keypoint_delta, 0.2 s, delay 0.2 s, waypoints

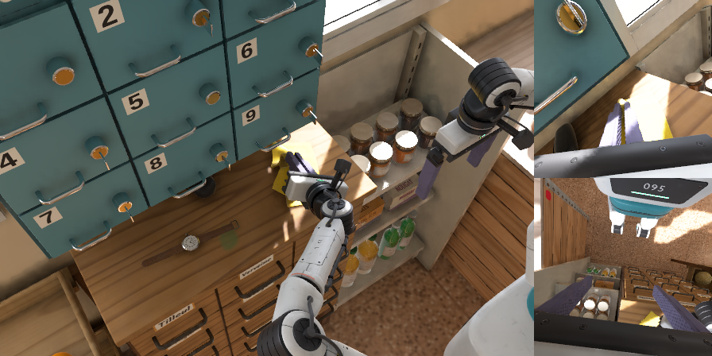R 346 860 579, 0 100 0, -84 0 -55, 128. L 48 996 722, -29 42 86, 91 39 12, 8. Camera 1074, -1 83 56, 100 1 0

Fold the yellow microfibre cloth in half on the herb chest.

R500500500 L529518504475490498488485500
